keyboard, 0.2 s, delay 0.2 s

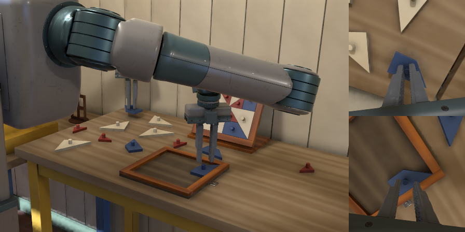R 108 546 1264, 0 100 0, 98 0 21, 26. L -160 552 1798, 0 100 0, -100 0 5, 11. Base. Camera 1423, 1 31 95, 100 -3 0

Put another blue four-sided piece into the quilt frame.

R> d34 w5 q1 L> d11 r1 s53 q10 x11
